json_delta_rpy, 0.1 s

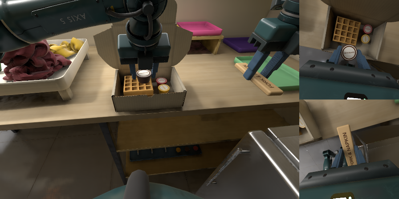R 385 -298 165, 11 0 -99, -1 -100 0, 33. L 452 -13 137, 40 2 -91, 4 -100 0, 46. Base. Head -4 42. Camera 113 -6 340, 74 -5 -67, -7 -100 0

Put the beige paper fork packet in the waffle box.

{"right": {"grip": 0.26}, "left": {"position": {"x": 4.1, "y": -17.3, "z": -3.6}, "grip": 0.38}}
